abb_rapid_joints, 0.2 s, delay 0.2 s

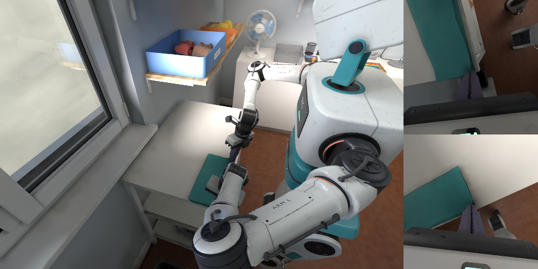R joints 76 31 -104 123 -122 77 132, 349 -75 809, 16 5 -99, -56 -82 -14, 3. L joints 90 48 -125 131 -130 61 -2, 356 181 799, 23 -6 -97, -96 13 -24, 3. Torso joints 375. Base. Camera 254 578 1545, 27 -70 -66, -94 -34 -2
T_ROB_R: MoveAbsJ [76.0,30.6,-104.2,122.6,-121.9,77.1,132.5], vmax, fine, tool0;
T_ROB_R: g_MoveTo 2.8;
T_ROB_L: MoveAbsJ [90.2,48.2,-125.4,130.7,-129.9,61.0,-2.4], vmax, fine, tool0;
T_ROB_L: g_MoveTo 2.9;
Set_torso [375.1];
Set_base [0.0,0.0,0.0];

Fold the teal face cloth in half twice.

T_ROB_R: MoveAbsJ [76.8,30.8,-105.3,123.1,-122.0,76.4,133.0], vmax, fine, tool0;
T_ROB_R: g_MoveTo 17.8;
T_ROB_L: MoveAbsJ [90.7,48.6,-125.2,131.7,-129.7,61.6,-2.2], vmax, fine, tool0;
T_ROB_L: g_MoveTo 17.9;
